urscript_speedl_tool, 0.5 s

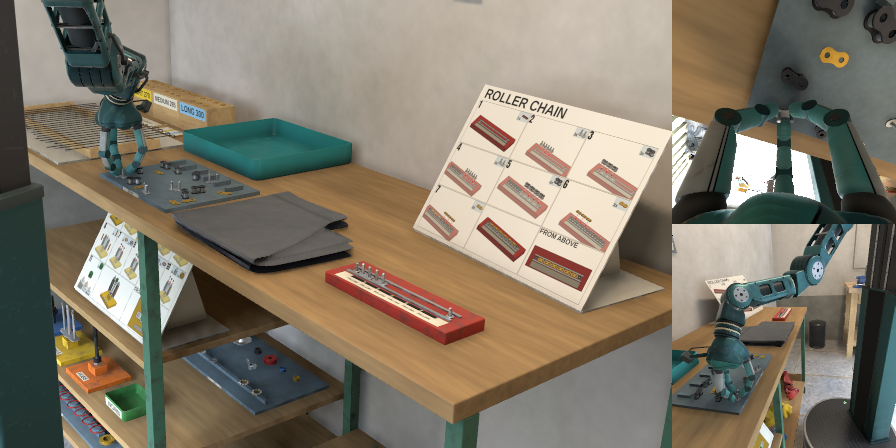R -451 522 1824, 0 100 0, 53 0 -85, 16, tips 0 -17 152, 14 8 152, -14 8 152. Base. Camera 551, 1 33 94, 100 -3 0

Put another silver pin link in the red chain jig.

speedl(in_tool([0.000, 0.000, 0.000, 0.00, 0.00, 0.00]), a=5)
rq_move(253)
set_thumb([0.000, 0.016, 0.000])
set_index([-0.015, -0.008, 0.000])
set_middle([0.015, -0.007, 0.000])
set_base([0.000, 0.000, 0.000])
